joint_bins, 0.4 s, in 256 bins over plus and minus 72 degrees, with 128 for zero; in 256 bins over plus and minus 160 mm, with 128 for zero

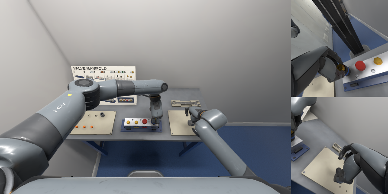R joints -19 39 -18 129 10 -63 34, 433 -270 147, -1 0 -100, 100 1 -1, 16, tips 17 24 107, 26 69 109, 6 44 75, -13 40 66. L joints 72 16 -86 67 115 -80 -110, 449 -54 121, 0 -1 -100, 98 21 0, 19, tips 17 -29 123, 25 -64 124, 6 -65 124, -14 -43 57. Torso joints 868. Base. Head 0 52. Camera 126 0 752, 62 0 -78, 0 -100 0

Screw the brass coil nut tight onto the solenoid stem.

128 128 128 128 128 128 128 43 128 128 128 128 128 128 128 128 128 128 128 128 136 107 116 117 110 102 67 11 128 128 128 128 128 128 128 128 128 128 128 128 128 128 128 128 128 128
